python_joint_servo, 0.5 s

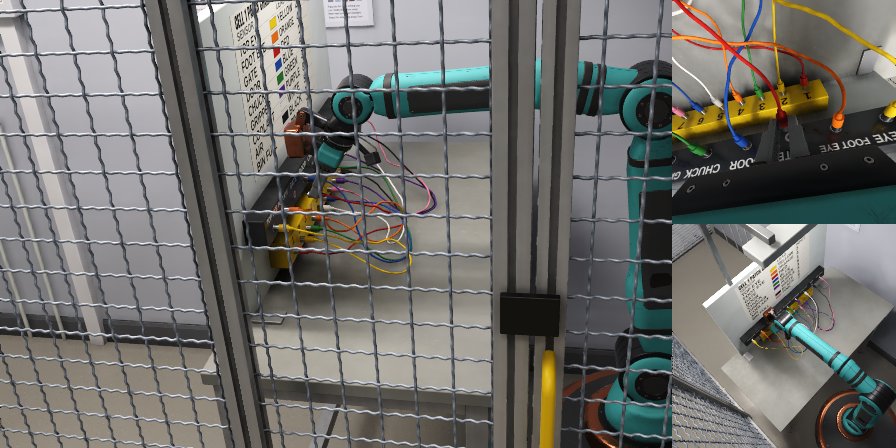R joints -22 0 94 -1 59 1, 709 258 181, 42 16 -89, -35 94 0, 13. Camera -253 1452 901, 54 -70 -47, -82 -57 -9
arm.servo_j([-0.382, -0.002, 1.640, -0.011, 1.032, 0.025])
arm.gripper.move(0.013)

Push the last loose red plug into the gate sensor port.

arm.servo_j([-0.380, 0.008, 1.630, -0.004, 1.029, 0.012])
arm.gripper.move(0.000)
